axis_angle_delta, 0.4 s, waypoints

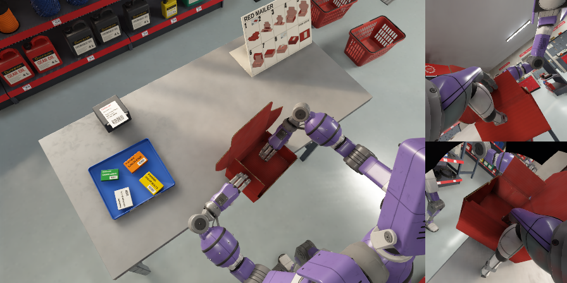R 516 -113 14, 0 4 -100, -15 99 4, 96, tips 15 -12 123, 21 104 125, 4 106 125, -12 107 122. L 449 137 111, 13 -81 -58, -12 57 -82, 64, tips 15 -7 125, 21 -87 126, 4 -87 125, -12 -87 122. Base. Camera 266 486 1235, 32 -29 -90, -58 -81 6

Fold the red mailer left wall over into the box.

right position: -0.1 0.0 -1.0; rotation: -0.98 0.20 -0.08 2.3; thumb: 0.0 0.0 0.0; index: 0.0 0.2 0.0; middle: -0.2 0.1 0.1; ring: 0.0 -0.1 0.0
left position: 0.4 -1.1 -0.1; rotation: 1.00 0.03 -0.06 7.1; gripper: 6.5; thumb: 0.0 0.0 0.0; index: 0.0 -0.1 0.0; middle: 0.0 0.0 0.0; ring: 0.0 0.0 0.0
base: 0.0 0.0 0.0
